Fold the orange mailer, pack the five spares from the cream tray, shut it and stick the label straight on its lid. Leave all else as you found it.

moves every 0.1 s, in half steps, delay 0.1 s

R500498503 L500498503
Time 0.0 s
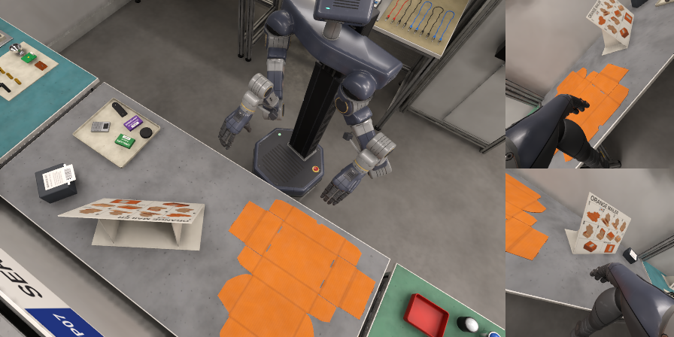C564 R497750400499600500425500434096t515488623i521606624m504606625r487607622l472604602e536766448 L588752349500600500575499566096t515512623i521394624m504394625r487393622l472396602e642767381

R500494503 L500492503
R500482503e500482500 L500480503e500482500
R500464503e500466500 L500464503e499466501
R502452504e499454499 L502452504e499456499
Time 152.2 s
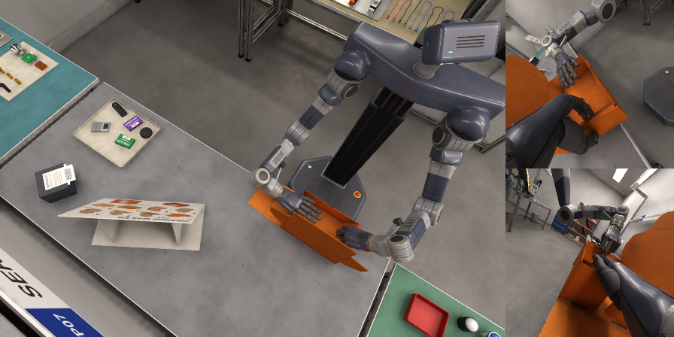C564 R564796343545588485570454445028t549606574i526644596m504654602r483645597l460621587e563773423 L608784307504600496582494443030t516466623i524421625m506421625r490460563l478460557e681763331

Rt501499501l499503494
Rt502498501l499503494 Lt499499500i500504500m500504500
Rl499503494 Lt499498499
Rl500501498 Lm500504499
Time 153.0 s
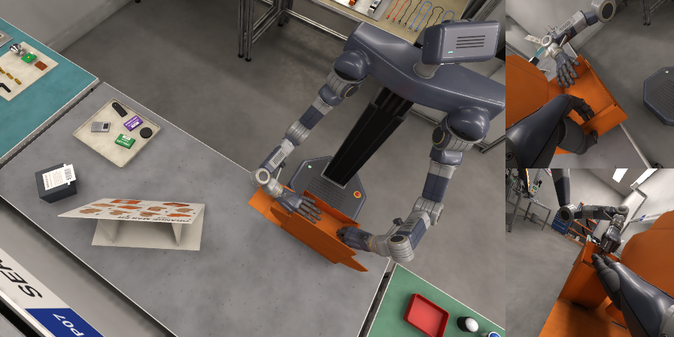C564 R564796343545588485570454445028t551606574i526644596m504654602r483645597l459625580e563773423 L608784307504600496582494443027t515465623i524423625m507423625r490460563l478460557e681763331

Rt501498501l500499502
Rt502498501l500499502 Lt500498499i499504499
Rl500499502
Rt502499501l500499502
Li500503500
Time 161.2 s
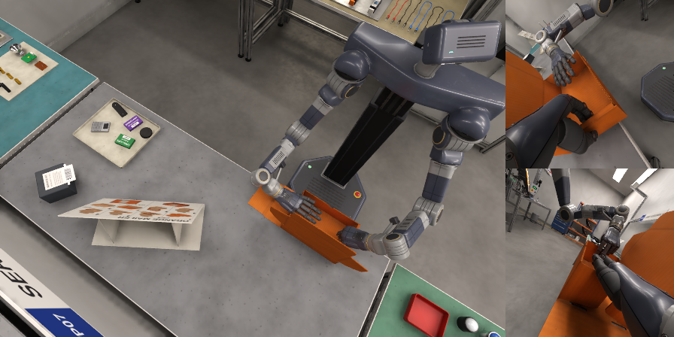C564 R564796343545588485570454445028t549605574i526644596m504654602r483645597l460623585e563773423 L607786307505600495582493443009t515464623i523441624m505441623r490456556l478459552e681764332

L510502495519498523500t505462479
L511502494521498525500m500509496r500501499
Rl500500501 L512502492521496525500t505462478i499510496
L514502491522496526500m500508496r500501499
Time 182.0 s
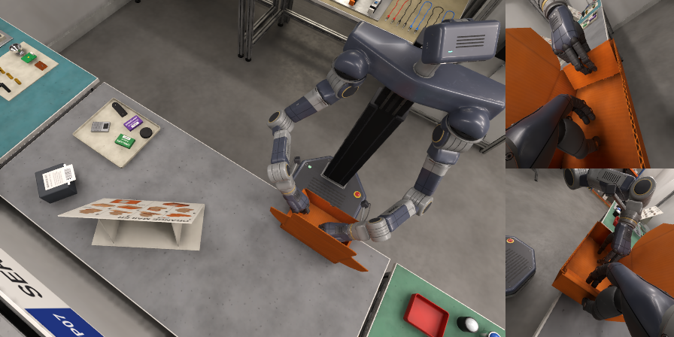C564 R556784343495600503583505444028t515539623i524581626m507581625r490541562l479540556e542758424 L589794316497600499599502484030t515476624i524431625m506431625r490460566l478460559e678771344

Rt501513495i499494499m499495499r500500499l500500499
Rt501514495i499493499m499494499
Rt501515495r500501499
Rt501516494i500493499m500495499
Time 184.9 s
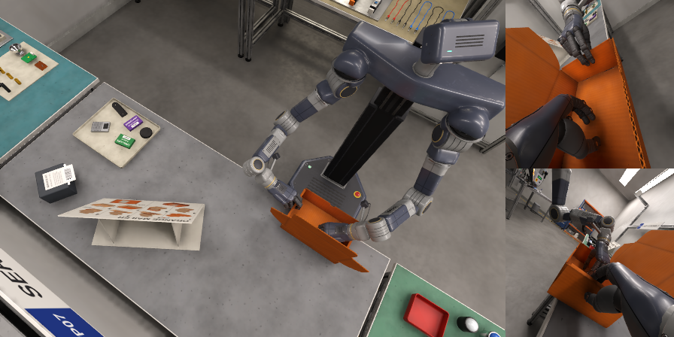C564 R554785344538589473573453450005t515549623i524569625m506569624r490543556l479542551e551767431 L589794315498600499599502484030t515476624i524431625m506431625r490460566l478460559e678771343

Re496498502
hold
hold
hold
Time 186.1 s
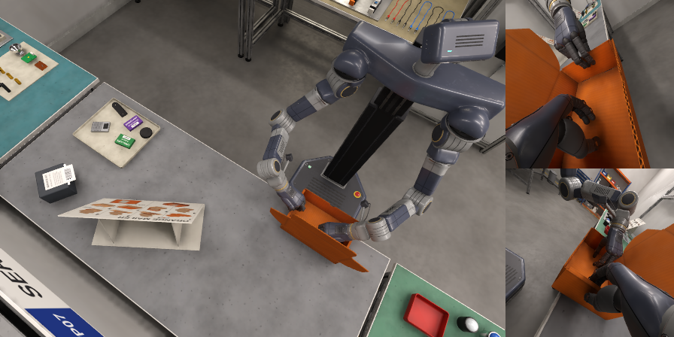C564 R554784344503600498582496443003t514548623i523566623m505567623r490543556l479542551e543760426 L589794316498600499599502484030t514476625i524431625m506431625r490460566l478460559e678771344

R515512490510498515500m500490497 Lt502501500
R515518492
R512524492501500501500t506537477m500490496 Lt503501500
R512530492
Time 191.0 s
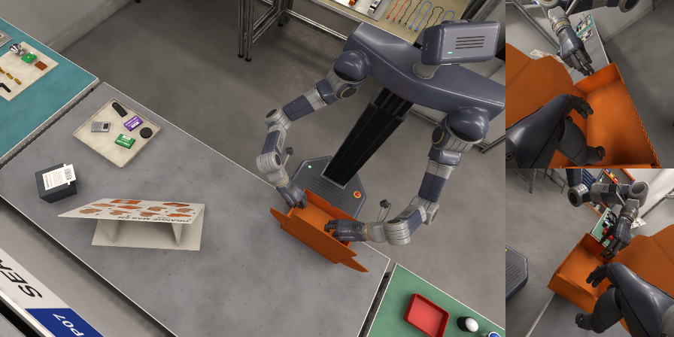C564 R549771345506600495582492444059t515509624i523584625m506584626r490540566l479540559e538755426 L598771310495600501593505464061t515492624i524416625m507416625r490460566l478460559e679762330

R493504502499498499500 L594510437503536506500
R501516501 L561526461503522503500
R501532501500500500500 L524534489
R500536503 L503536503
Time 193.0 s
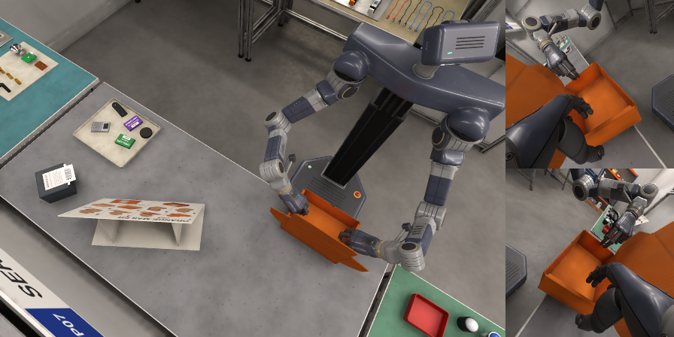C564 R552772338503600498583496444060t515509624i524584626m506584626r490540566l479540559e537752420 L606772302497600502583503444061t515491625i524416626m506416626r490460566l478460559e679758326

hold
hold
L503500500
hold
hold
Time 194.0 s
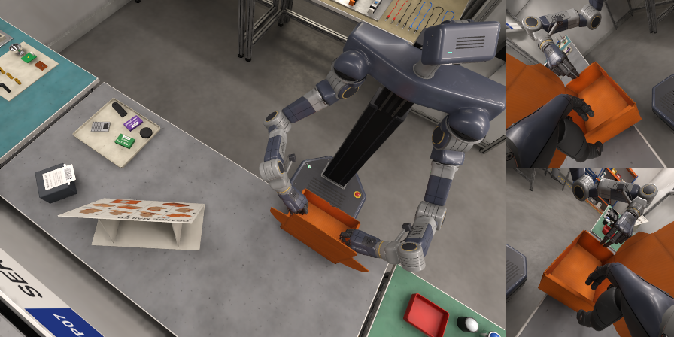C564 R552772338503600498583496444040t515519624i524575625m506573625r490540566l479540559e538752420 L606772302497600502583503444041t515481625i524425626m506426625r490460566l478460559e679758326

R500498503t500502500i500496500m500496500 Lt500497500i500505500m500504500
Rt500502500i500497500 Lt500497500m500503500
Rt500503499m500497499 Lt500497499i500504499m500503499
Rt501515497i499492499m500493498r500500498l500500499 Lt501489497i499507498m500506498r500500498l501500499
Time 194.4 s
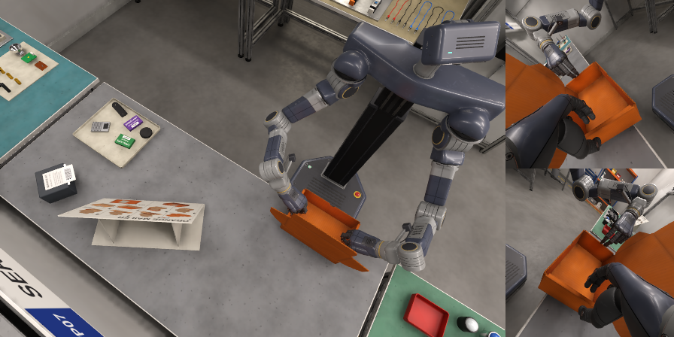C564 R552772338503600498583496444032t515523624i524570625m506569625r490540566l479540559e537752420 L606772302497600502583503444031t515477624i524430626m506430625r490460566l478460559e679758326

Rt500504500i500498500m500498500r499500500l500499500 Lt500499500i500501500m500501500r500500501l501501501
Rt501512498i499494499m500494499r500500498l500500499 Lm500499501r500500501
R503520500501500501500t499493502i501503501m500504502r500500501l500500501 L499520501499500499500i500497501r500500501e504500498
R505556494503500506500m500504501r500500501 L493556502497500494500i500498500
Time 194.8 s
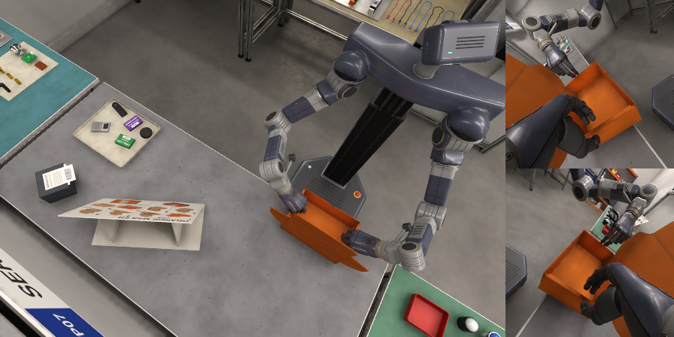C564 R552774338503600498583497444017t516533623i523565625m506565624r490540564l478539558e538753420 L605774302497600501583503444029t515475624i524432626m506431625r490460566l479461560e680758326

R505560491503500506500 L492560500497500494500
R503530497t500496500 L496532502
hold
hold
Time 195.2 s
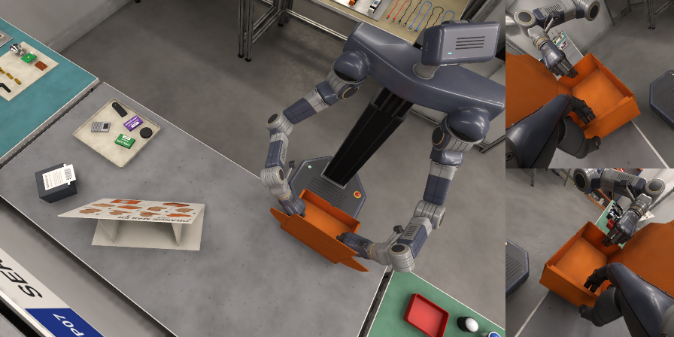C564 R553782337500600500583499444030t515525624i524569626m506570625r490540566l478539559e540755420 L604782302500600500583500444030t515475624i523431625m506431625r490460566l479461560e679760327

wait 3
R501498501
hold
hold
R501498501
hold
Rt500504500i500494500m500496500 Lt500495500i500504500m500505500
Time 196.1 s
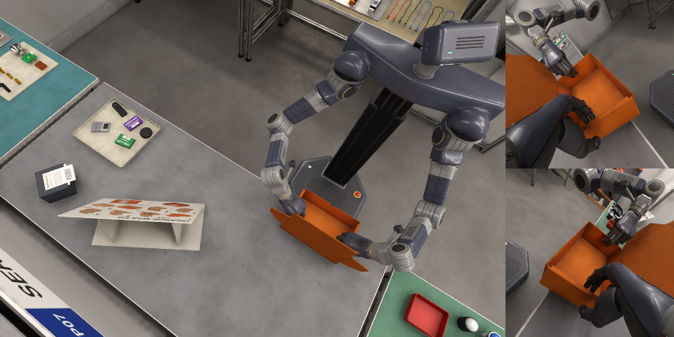C564 R553782337500600499583499444030t515524624i524569626m506570625r490540566l478539559e540755420 L604782302500600500583500444030t515475624i523431625m506431625r490460566l479461560e679760328

Rt500505500m500495500 Lt500494500i500505500
Rt500505500i500493500m500495500 Li500505500m500505500
Rt500504500i500493500m500495500 Lt500495500i500505500m500505500
Rt500504500i500493500m500495500 Lt500496500i500505500m500505500
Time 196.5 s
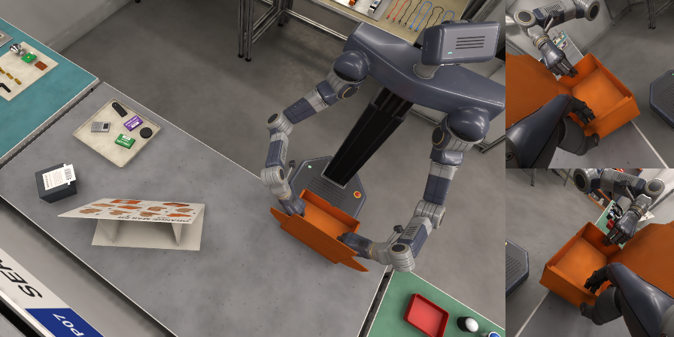C564 R553782337500600499583499444018t515530624i524561626m506564625r490540566l478539559e540755420 L604782302500600500583500444018t515469624i524436625m506437626r490460566l479461560e679760328

Ri500493499m500495500 Lt500496500i500505500m500506500
Rt500504500i500493499m500495500 Lt500495500i500505500m500506500
Rt500504500i499498499m500495500 Lt500495500i500505500m500506500
Rt500504500m500495500 Lt500495500i500506500m500500499
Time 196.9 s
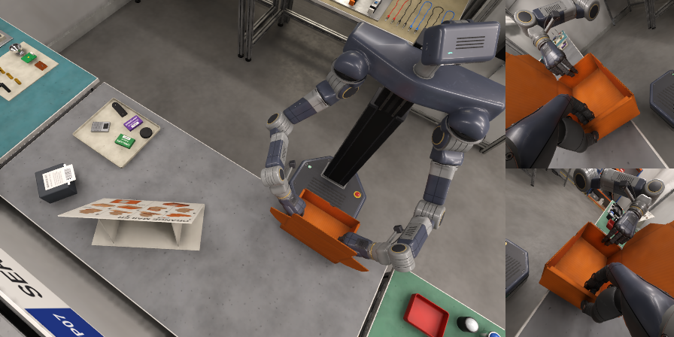C564 R553782337500600499583499444009t515534624i525556626m506558625r490540566l478539559e540755420 L604782302500600500583500444008t515465625i524442626m506442626r490460566l479461560e679760328

Rt500499500m500495500 Lt500497499i500502499m500503498
Rt500503499i499496499m500498499 Lt501490497i499504498m500506497r500499498l500499498
Rt501510497i499493498m500496497r500500498l501500498 Lt501484493i498507496m499510496r500500497l501500497
Rt501517494i498491497m499493495r500500497 Lt501483494i498509497r500500497l501500497
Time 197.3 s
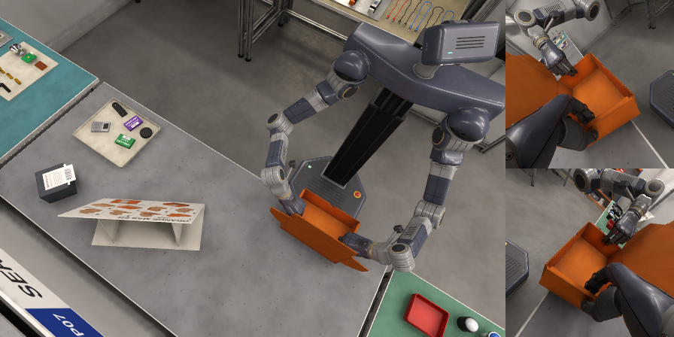C564 R553782337500600499583499444008t515534624i524556626m506556626r490540566l478539559e540755420 L604782302500600500583500444006t516463625i524442626m507443626r490460565l479461559e679760328

Rt502518494i498491497m499492496l501501497 Li498509497m499510496r500500497l501500497
Rr500500497 Lt502484494r500500497
R501498501t502516495i499490497r500500497l501500498 Lr500500497l500500498
R500498497l500500498 L500498497r500500497l500500498
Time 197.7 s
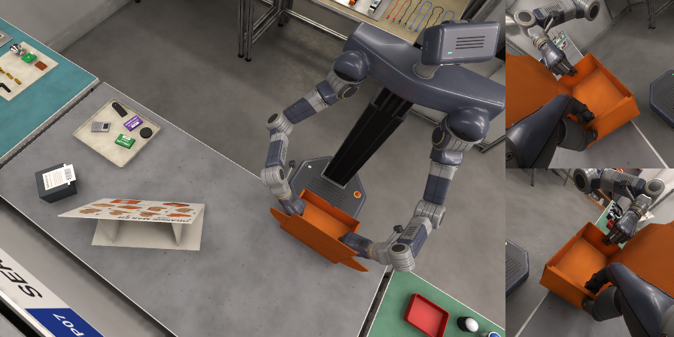C564 R553782337500600500583499444005t515536624i524555626m506556625r490540562l479540556e540755420 L604782302500600500583500444005t515463624i523443625m506443626r490460561l479461555e679760328

R488498481i498490496r500500497l500500498 L489498482
R475498463500498500500 L479498464r500499497l500499498
R469498454t501516494r500501497l500501498 L473498456500498500500
R472498457499498501500 L474498457
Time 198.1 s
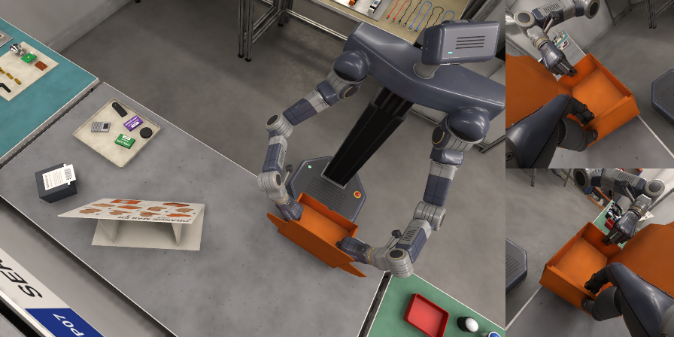C564 R549782331501600500583499445005t515536624i524555626m506556625r490540559l479540554e539752416 L601782296500600500583500444005t515463624i523443625m506443626r490460559l479460553e677757325

R485498475 L486498476r500499498l500499498
Rr500501498l500501498 L498498493
R500498503
Lr499498499l500499499
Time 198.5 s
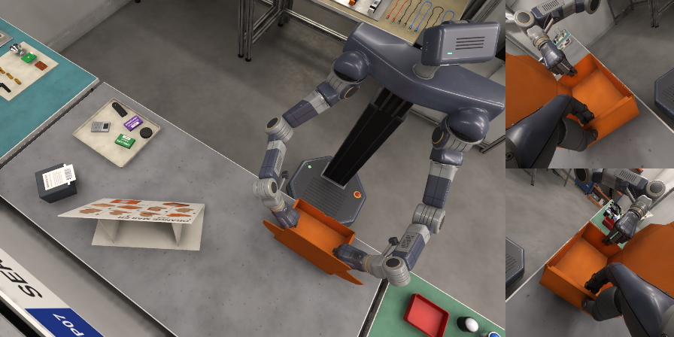C564 R546781326500600499584499445005t515536624i524555626m506556625r490542556l478542551e538748410 L598782292500600500583500445005t515463624i523443625m506443626r490459556l478459551e673753322

Rr499502499
L501498501
B500497500
B500491501
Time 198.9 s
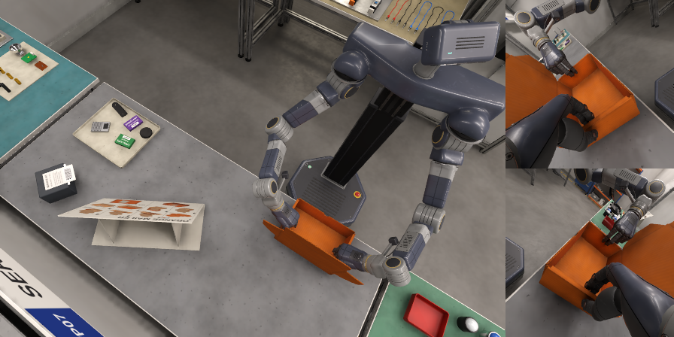C564 R546782326500600499584499445005t515536624i524555626m506556625r490543556l478542551e538748410 L598782292500600500583500445005t515463624i523443625m506443626r490457556l478458550e673753322

B500485502
B500478502
B499472502
B499467503
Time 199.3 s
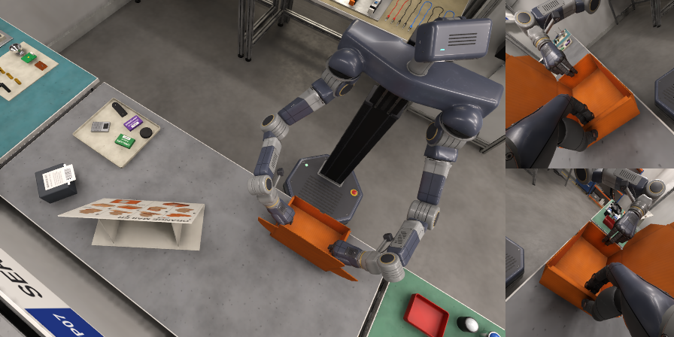C564 R539782330500600499584500446005t515536624i524555626m506556625r490543556l478542551e530748415 L591782296500600500584500445005t515463624i523443625m506443626r490457556l478458550e666753327

B500462504
B500456504
B499451504
B499447505
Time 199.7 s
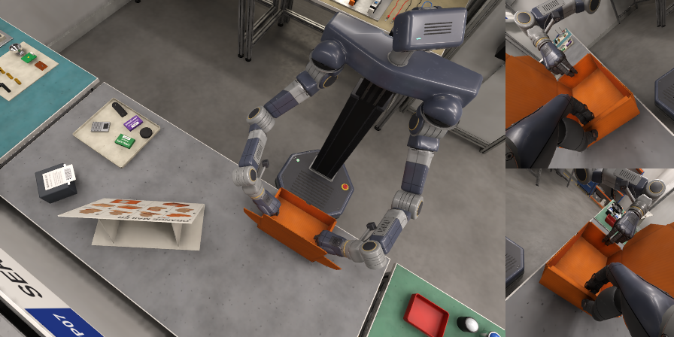C564 R524782340500600499585500447005t515536624i524555626m506556625r490543556l478542551e515748424 L577782306500600500584500446005t515463624i523443625m506443626r490457556l478458550e651753338

B500443505
B500440505
B499437506
B499434506
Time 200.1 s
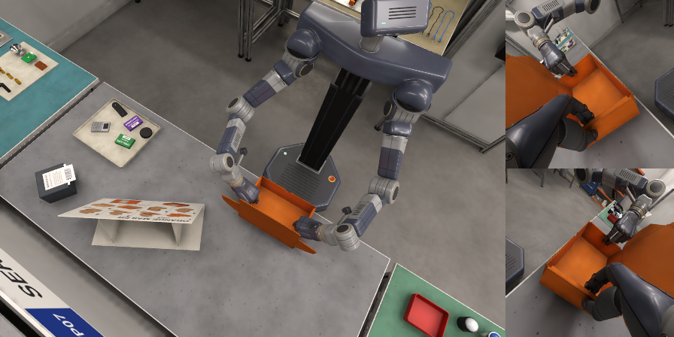C564 R503782352500600499586499448005t515536624i524555626m506556625r490543556l478542551e493748436 L557782320500600500585500448005t515463624i523443625m506443626r490457556l478458550e631753353

B500432506
B500431506
B499430506
B499429507
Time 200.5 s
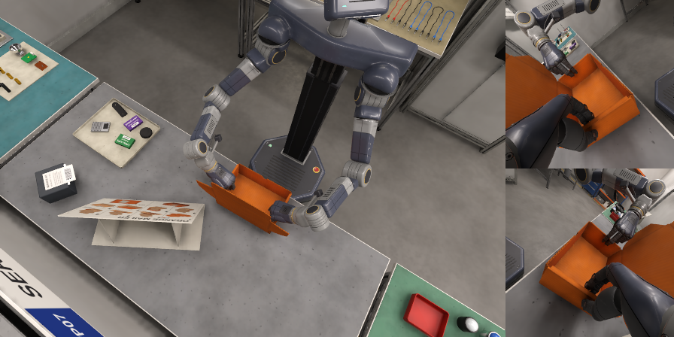C564 R479782366500600499587499450005t515536624i524555626m506556625r490543556l478542551e467748450 L533782335500600500586500449005t515463624i523443625m506443626r490457556l478458550e606753369

B500429507
B500430506
B499432506
B499433506
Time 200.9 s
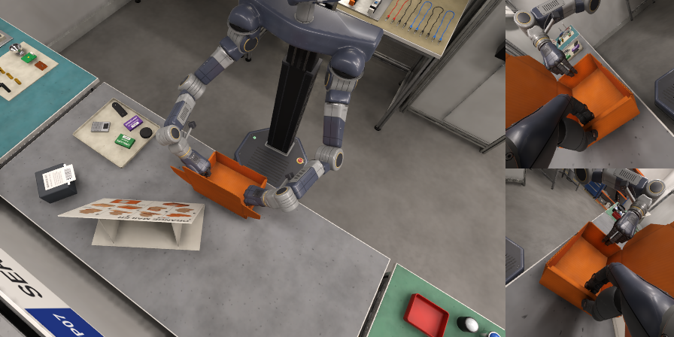C564 R454782380500600499587499452005t515536624i524555626m506556625r490543556l478542551e440748464 L509782350500600500587500451005t515463624i523443625m506443626r490457556l478458550e582753386

B500436506
B500439506
B499442505
B499446505
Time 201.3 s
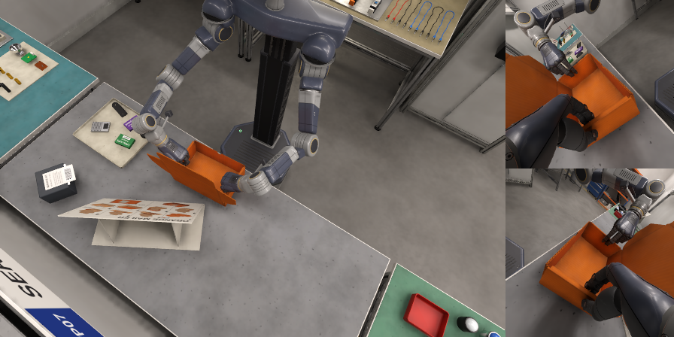C564 R432782392500600499588499453005t515536624i524555626m506556625r490543556l478542551e417748475 L487782363500600500588500453005t515463624i523443625m506443626r490457556l478458550e559753400

B500451505
B500455504
B499460503
B499465503
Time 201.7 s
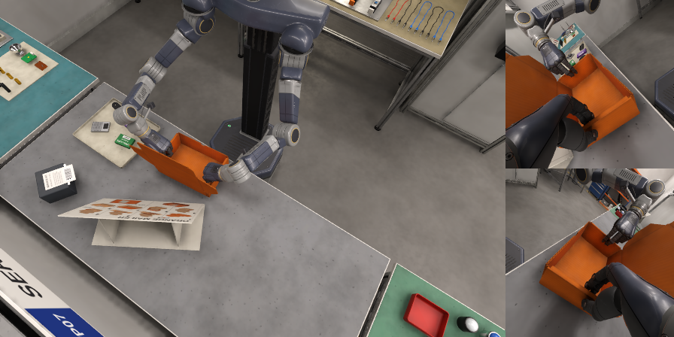C564 R415782401500600499589499454005t515536624i524555626m506556625r490543556l478542551e399748483 L471782372500600500589500454005t515463624i523443625m506443626r490457556l478458550e543753410

B500471503
B500477502
B500484501
Lt501484494 B500490501
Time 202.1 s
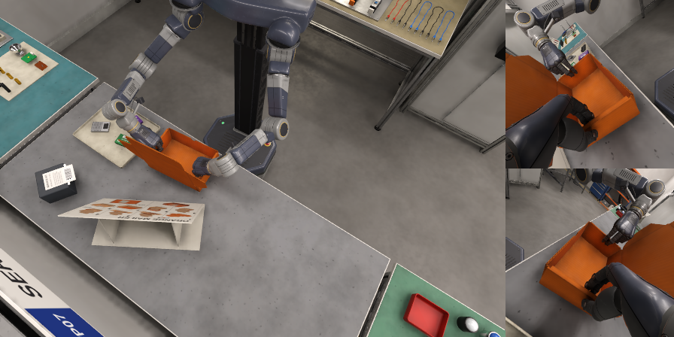C564 R407782405501600499589499455005t515536624i524555626m506556625r490543556l478542551e390748488 L462782377500600500589500454005t515463624i523443625m506443626r490457556l478458550e534753415

hold
hold
hold
hold
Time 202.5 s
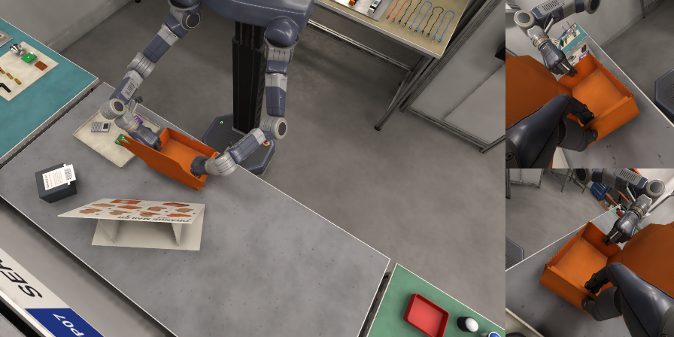C564 R407782405500600499589499455005t515536624i524555626m506556625r490543556l478542551e389748488 L462782377500600500589500454005t515463624i523443625m506443626r490457556l478458550e533753415

hold
Rt500515494
hold
hold
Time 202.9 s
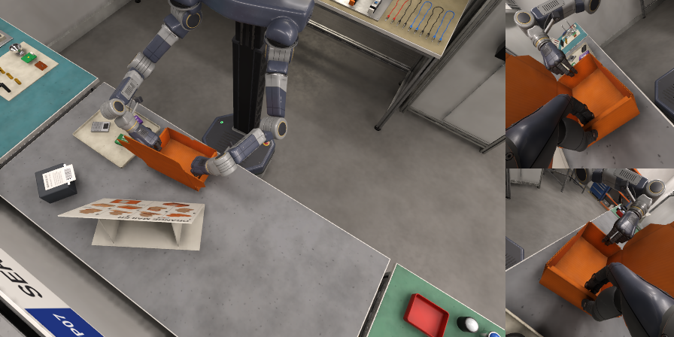C564 R406782405500600499589499455005t515536624i524555626m506556625r490543556l478542551e389748488 L462782377500600500589500454005t515463624i523443625m506443626r490457556l478458550e533753415

Rt500512496i499492497m500494497 Lt500487496i499507498m500508497
Rt500505499i500497499m500498499 Lt500495499i500503499m500503499
Rt500499500i500501500m500501500 Lt500501500i500499500m500499500
Rt500498500i499502500m500502500 Lt500502500i500498500m499498500
Rt500497500i499503500m500503500 Lt500503500i499497500m500497500
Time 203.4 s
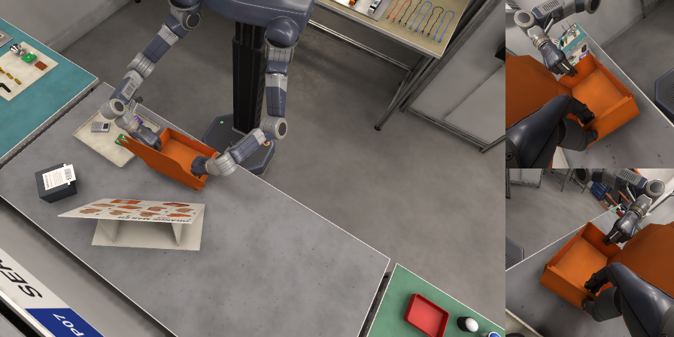C564 R406782405500600499589499455008t515534624i524557626m506558626r490543556l478542551e389748488 L462782377500600500589500455009t515464625i524441626m506441626r490457556l478458550e533753415

Rt500496500i500504500m500504500 Lt500504500i500496500m500496500
Rt500489500i501513499m500512500r500499502l500500502 Lt500511500i500490500m500489499r500501502l500501501
Rt500482500i500519499m500519500r500498506l501498505 Lt500512500i500489500m500488499r500502506l501502505
Rt500476500i500523500m500523500r500498504l500499503 Lr500501505l500502504
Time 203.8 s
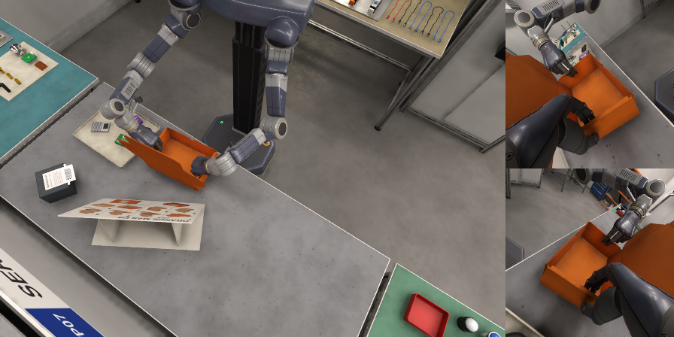C564 R406782405500600499589500455023t515527624i524565625m506566626r490543557l478542552e389748488 L462782377500600500589500455022t515471625i523434626m506434626r490458557l478459551e533753415

Rt500481500i499519500m500519500r500499507l501498505 Li500496500m500496500r500501503l501501506
Rr500499505l500500503 Lr500502504
Ri500505500r500499505l500500502 Ll501501504
Rr500500502l500500502 Ll500500502
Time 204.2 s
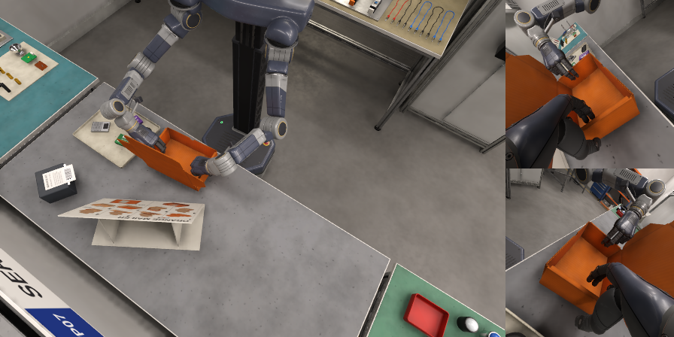C564 R406782405500600499589500455067t515506624i523588625m506588626r490540565l478540558e389748488 L462782377500600500589500455035t515478624i523428626m506428625r490461564l479461558e533753415

Rr500500501 Lm500501500r500500502
R503494503 L503494503l500500501
R503460508 L520456505502496507500r500499501
R499426518500502500500l501499501 L543412507505490515500r500499501
R470434532500522500500 L574404503512480531500
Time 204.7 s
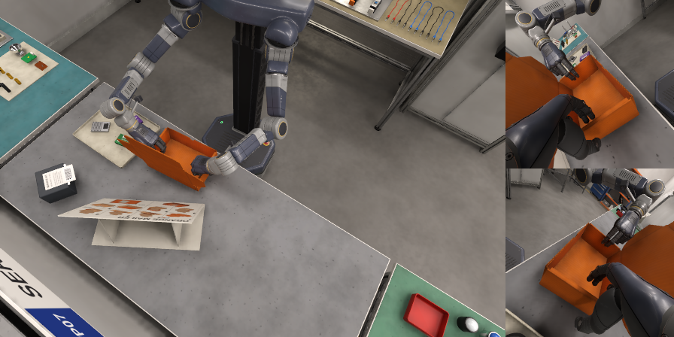C564 R406776406500600499589499455068t515505624i524588626m506588626r490540566l478540559e388746488 L465775377496600501590504457035t515478625i523428626m506428625r490460565l478461560e537753416

R431466542500546500500 L592420498520470546500
R399496553501558499500e480520574 L575448493527458539500
R380514558501560499500e486522580 L545470490532446521500
R372524558500560500500e496524572 L526482489533442512500
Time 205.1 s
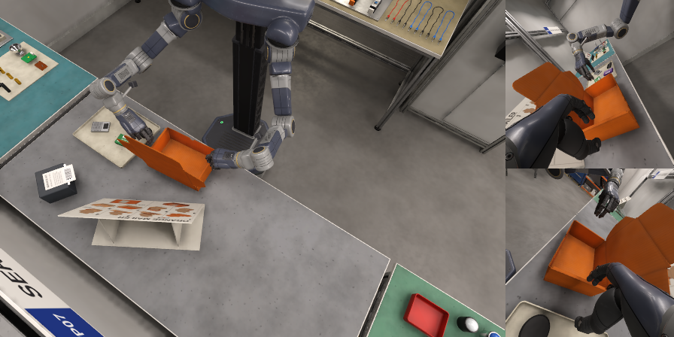C564 R390770416500600499568499427068t515505624i524588626m506588626r490540566l479539560e384750503 L480760376468594511593533485035t515478625i523428626m506428625r490460566l478461560e546761424

R373528557500560500500e501522564 L522484491533440509500
R376530557501558501500 L524484492534440510500
R377530555501558501500 L527484492534442510500
R377530555500560503500 L527484492534442507500
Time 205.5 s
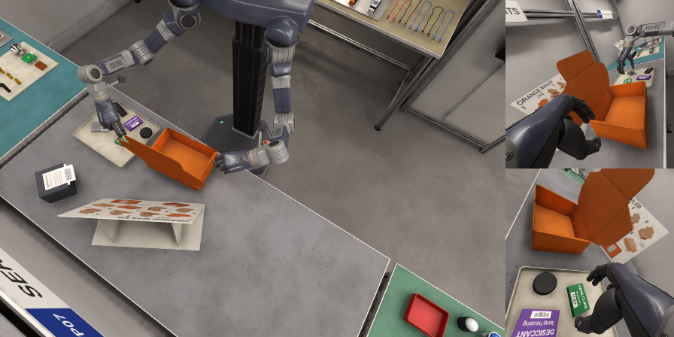C564 R361777429501600500529500404068t515505624i524588626m506588626r490540566l479539560e385755516 L484756374454587517585537536035t515478625i523428626m506428625r490460566l478461560e547768433

R383530555500556503500 L525484493534440507500
R425518537499536501500 L525484493534440510500
R474506514 L524484495534440510500
L524484495533440509500e499512521
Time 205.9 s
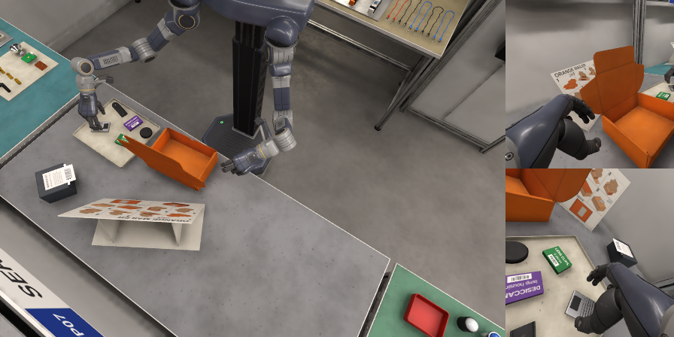C564 R341782438500600499496499400068t515505624i524588626m506588626r490540566l479539560e386756520 L489752372441579515556527578035t515478625i523428626m506428625r490460566l478461560e546772440

R506498500501500501500 L525482493533442509500
Re494494503 L527482495534442510500
L523484496533444509500
L514488499521464506500
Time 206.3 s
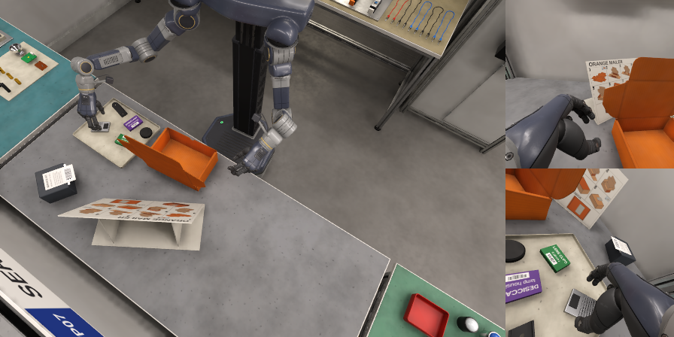C564 R341782438500600500496500400068t515505624i524588626m506588626r490540566l479539560e385756521 L494748370431572506514506599035t515478625i523428626m506428625r490460566l478461560e546773442

L506494500507486501500
L503498500500498500500
L501500501
R499498501500498500500
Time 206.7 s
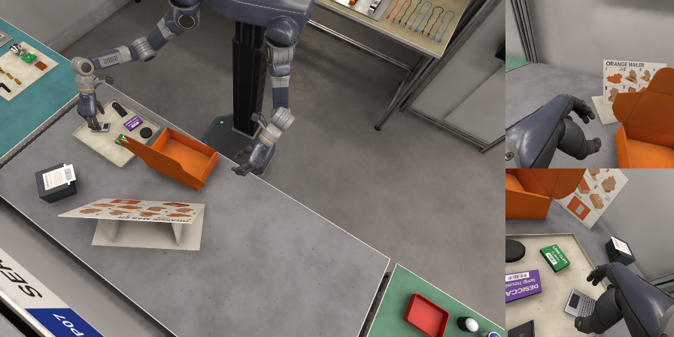C564 R341782438500600500496500400068t515505624i524588626m506588626r490540566l479539560e385756521 L495747370429571502503500600035t515478625i523428626m506428625r490460566l478461560e545773442

R483506503500490500500
R468516505500484500500
R475526504500488500500
R492534503
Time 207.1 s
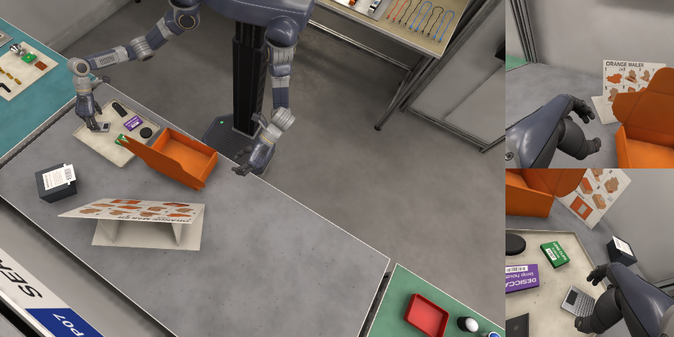C564 R337784439500600500503500400068t515505624i524588626m506588626r490540566l479539560e383753518 L495747370429571502503500600035t515478625i523428626m506428625r490460566l478461560e545773442

R500540503499498501500
R503542503
R501528501
hold
